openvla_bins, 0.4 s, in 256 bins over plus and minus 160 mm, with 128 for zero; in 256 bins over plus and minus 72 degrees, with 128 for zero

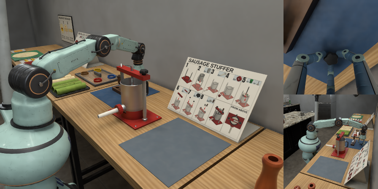R -20 -57 1503, 2 92 40, 70 -30 65, 32, tips 0 -23 146, 21 13 146, -22 13 146. Base. Camera 566, -3 -92 -40

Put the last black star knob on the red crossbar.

127 102 112 128 115 122 31 128 129 127 127 127 127 129 127 127 128 128 128
